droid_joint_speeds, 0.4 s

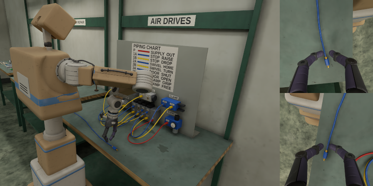R joints 88 49 -123 134 -60 -18 159, 202 -275 46, -10 9 -99, 98 18 -8, 14, tips 0 -16 146, 0 15 147. L joints 84 47 -114 129 -63 -19 161, 252 258 46, -1 -10 -99, -100 9 0, 14, tips 0 15 146, 0 -15 146. Torso joints 593. Base. Camera -341 -999 631, 70 64 -31, 69 -72 6

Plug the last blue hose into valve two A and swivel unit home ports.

[-0.01, 0.00, 0.00, 0.00, 0.00, -0.01, 0.00, 0.89, 0.000, 0.000, 0.000, 0.000, 0.000, 0.000, 0.00, 0.00, 0.00, -0.02, 0.00, 0.02, -0.01, 0.89, 0.000, 0.000, 0.000, 0.000, 0.000, 0.000, 0.000, 0.000, 0.000, 0.000]
